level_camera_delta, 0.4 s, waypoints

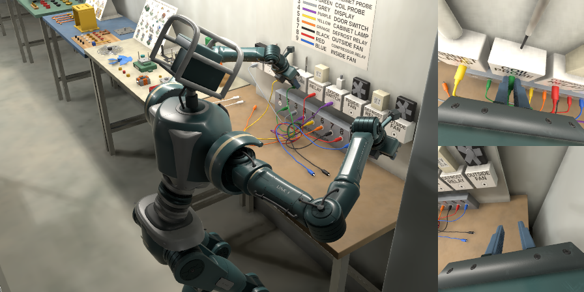R 472 773 1175, 51 71 49, 70 0 -72, 30. L 289 822 1794, 52 79 33, 54 0 -84, 12. Base. Camera 1021, -2 53 85, 100 4 0

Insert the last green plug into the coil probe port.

R496500507 L499500499500500500513 B500500500
